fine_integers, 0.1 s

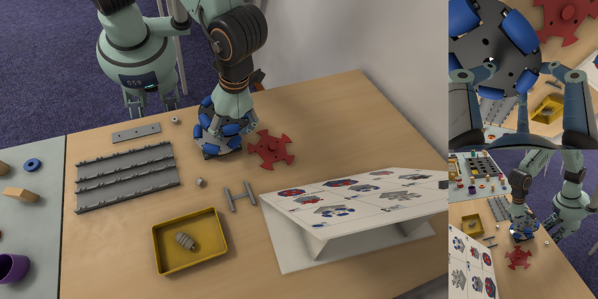R 466 300 116, 0 1 -100, 100 9 0, 64, tips 0 -48 146, 32 18 145, -32 17 145. Base. Camera 791 215 572, -49 11 -86, 17 98 3
46632,30007,11608,-21160,-23127,-9,6430,0,-4770,14634,3173,1753,14545,-3206,1745,14521,0,0,0

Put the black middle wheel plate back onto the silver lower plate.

47611,28255,11008,-20566,-23693,123,4888,0,-2581,14151,2443,300,14145,-2496,268,14123,-14,-7,0
